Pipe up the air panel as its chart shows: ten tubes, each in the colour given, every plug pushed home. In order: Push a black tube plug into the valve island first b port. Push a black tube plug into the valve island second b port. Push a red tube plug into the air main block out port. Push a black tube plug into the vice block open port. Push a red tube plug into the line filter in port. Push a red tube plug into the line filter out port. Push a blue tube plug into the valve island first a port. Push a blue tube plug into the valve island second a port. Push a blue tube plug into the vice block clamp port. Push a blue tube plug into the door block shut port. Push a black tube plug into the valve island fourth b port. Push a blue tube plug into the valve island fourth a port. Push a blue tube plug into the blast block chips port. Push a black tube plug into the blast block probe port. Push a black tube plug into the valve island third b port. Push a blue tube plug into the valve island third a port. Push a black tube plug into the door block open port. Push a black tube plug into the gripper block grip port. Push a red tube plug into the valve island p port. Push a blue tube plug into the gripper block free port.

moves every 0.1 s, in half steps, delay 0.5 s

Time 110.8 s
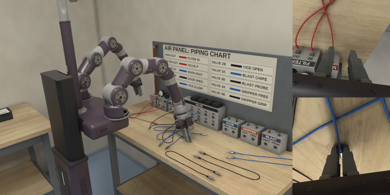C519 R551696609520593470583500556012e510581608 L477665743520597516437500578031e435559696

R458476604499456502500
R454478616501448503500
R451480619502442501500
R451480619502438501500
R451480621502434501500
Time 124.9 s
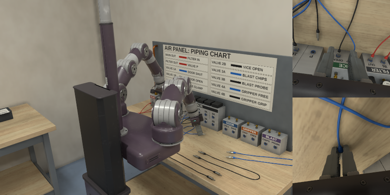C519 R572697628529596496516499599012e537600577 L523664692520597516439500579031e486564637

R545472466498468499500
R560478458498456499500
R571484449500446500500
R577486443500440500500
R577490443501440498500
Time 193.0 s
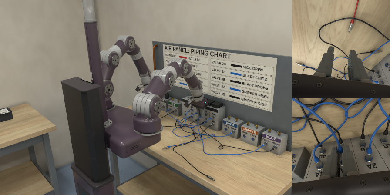C519 R579676647522596518437500577012e534579589 L503664669519597483568500573032e467554645

R509496505501500496500
R513496511
R517496514503500497500
R519496514506500496500
R519496514
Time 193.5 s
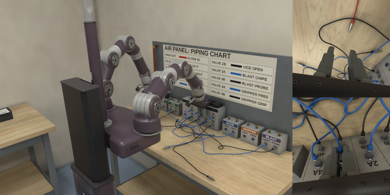C519 R580676649522596518437500577012e535582590 L502664669519597483568500573032e467554645

R512496508
R507496504503500497500
R502496501503500499500
R499496497
R496498494500500500500
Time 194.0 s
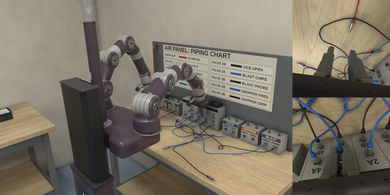C519 R582676650523596518437500578012e535585591 L502664668519597483568500573032e467554645

hold
R496498494
hold
hold
R499496497500500500500
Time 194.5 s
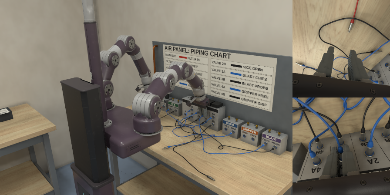C519 R582676650523596519437500578012e535584590 L503664669519597482568500573032e467554645

hold
hold
hold
R499498497
hold
hold
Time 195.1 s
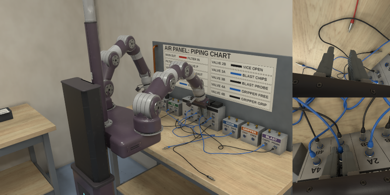C519 R582676650523596518437500578012e535583590 L503664669519597483568500573032e467554645

hold
R499498497500500500520 L481498521
R497494495 L461498544
R485476489500498500500 L443498566
R470456482500496500500 L436496574
R452446480500494500500 L442494561
R445456487501492498500 L459496537
R444480503500488500500 L481498519
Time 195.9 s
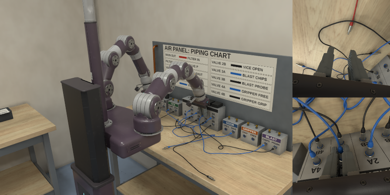C519 R582676650523596518437500578012e535584590 L500664672519597483568500573032e466554646

R441498521500484500500
R432504541503478499500 L504500501
R425502558503474499500
R424502566503470499500
R429504572505470497500
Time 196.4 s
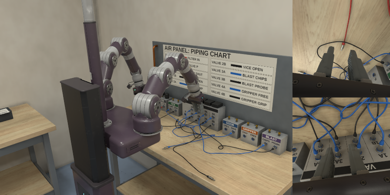C519 R572667648523595520433500574032e530571588 L487664687519597482568500573032e458557654

R441516567505474497500
R449530559504476499500
R456544551504478499500
R463556543504480499500
R476554528504486499500
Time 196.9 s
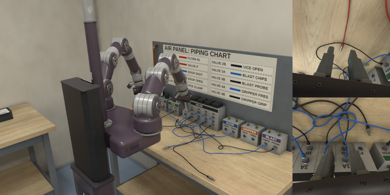C519 R554668662519595526418501557032e521573593 L487664688519597483568500573032e457557655

R487542515504490501500
R494524504
R499508497
hold
hold
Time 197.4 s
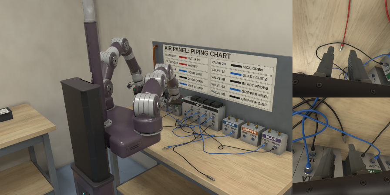C519 R542679677514594532408501540032e516587600 L487664688519597483568500573032e457557655

hold
hold
hold
L501496496
hold
L501498496
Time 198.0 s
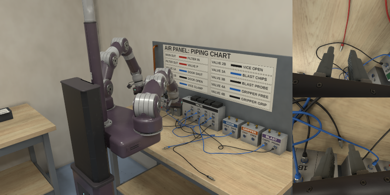C519 R541684678513593533407499537032e515593602 L487664688519597483568500573032e457557655

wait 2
R508500515501500498500
R516504530
R512514527
R506520513
R501534496
R496542486
